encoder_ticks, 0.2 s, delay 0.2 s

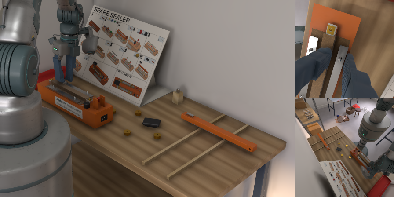R joints -44 49 94 5 40 122, 437 405 87, -9 -1 -100, 99 14 -9, 25. Torso joints 255. Base. Camera -418 -1043 895, 58 67 -47, 77 -64 4
1553,2609,3122,2104,2505,3434,25,255,0,0,2048

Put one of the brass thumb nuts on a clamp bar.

1547,2558,3158,2059,2484,3481,28,255,0,0,2048
